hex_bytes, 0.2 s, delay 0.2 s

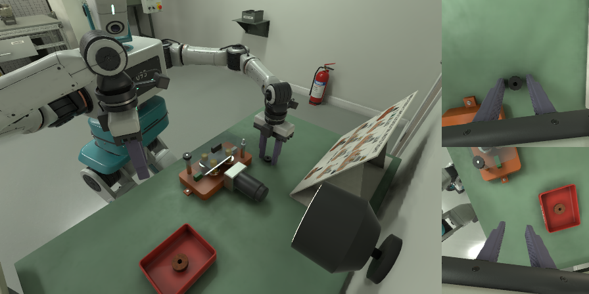R -189 369 376, 0 100 1, 35 1 -94, 41. L 170 558 611, 0 100 0, 70 0 -71, 44. Base. Camera 575, -1 64 77, 100 1 0

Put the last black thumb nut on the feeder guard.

7E181F7F58097F77E7AD8800800800800800800A73800800800
